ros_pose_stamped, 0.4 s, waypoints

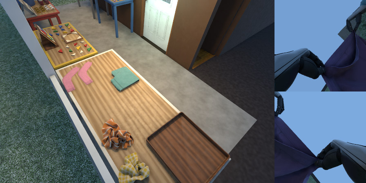R 552 -161 1431, 61 22 -77, 72 27 64, 0, tips 14 39 125, 22 49 125, 3 48 126. L 549 169 1431, 53 -36 -76, -63 43 -64, 0, tips 18 -43 123, 21 -57 126, 5 -52 124. Base. Camera -144 649 1970, -48 42 -77, 62 79 4
right_pose: {position: {x: 0.5523, y: -0.1609, z: 1.4311}, orientation: {x: 0.536, y: 0.771, z: 0.280, w: 0.198}}
right_gripper: {position: 0.0000}
right_thumb: {thumb_x: 0.0143, thumb_y: 0.0388, thumb_z: 0.1248}
right_index: {index_x: 0.0216, index_y: 0.0491, index_z: 0.1253}
right_middle: {middle_x: 0.0029, middle_y: 0.0477, middle_z: 0.1257}
left_pose: {position: {x: 0.5494, y: 0.1685, z: 1.4307}, orientation: {x: -0.441, y: 0.829, z: -0.303, w: 0.161}}
left_gripper: {position: 0.0000}
left_thumb: {thumb_x: 0.0177, thumb_y: -0.0429, thumb_z: 0.1226}
left_index: {index_x: 0.0212, index_y: -0.0565, index_z: 0.1264}
left_middle: {middle_x: 0.0053, middle_y: -0.0523, middle_z: 0.1244}
base: {forward: 0.0000, left: 0.0000, turn_left: 0.000}

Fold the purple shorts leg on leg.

right_pose: {position: {x: 0.5497, y: -0.1615, z: 1.4323}, orientation: {x: 0.536, y: 0.771, z: 0.281, w: 0.198}}
right_thumb: {thumb_x: 0.0202, thumb_y: 0.0789, thumb_z: 0.1031}
right_index: {index_x: 0.0176, index_y: 0.0228, index_z: 0.1108}
right_middle: {middle_x: 0.0059, middle_y: 0.0339, middle_z: 0.1173}
left_pose: {position: {x: 0.5472, y: 0.1691, z: 1.4318}, orientation: {x: -0.441, y: 0.829, z: -0.303, w: 0.162}}
left_thumb: {thumb_x: 0.0205, thumb_y: -0.0743, thumb_z: 0.1049}
left_index: {index_x: 0.0191, index_y: -0.0288, index_z: 0.1121}
left_middle: {middle_x: 0.0052, middle_y: -0.0429, middle_z: 0.1190}
base: {forward: 0.0085, left: 0.0004, turn_left: 0.011}
